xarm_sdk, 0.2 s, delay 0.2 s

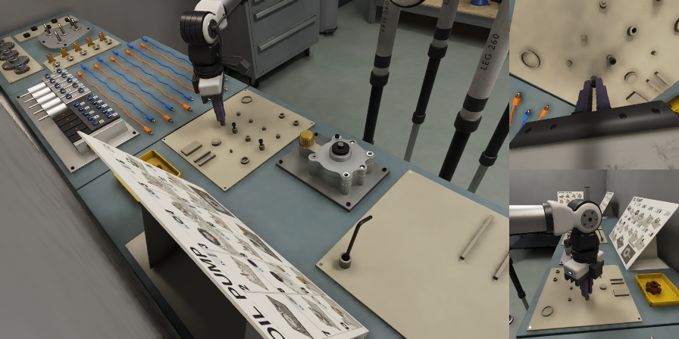R 695 -155 35, 0 0 -100, 50 87 0, 9. Base. Camera 923 521 527, -28 -65 -71, -85 51 -13
arm.set_servo_cartesian([694.5, -155.3, 34.6, 180.0, -0.3, 150.3])
arm.set_gripper_position(66)
base.move(0.0, 0.0, 0.0)

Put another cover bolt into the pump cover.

arm.set_servo_cartesian([692.4, -146.7, 57.3, 180.0, 0.2, 151.8])
arm.set_gripper_position(46)
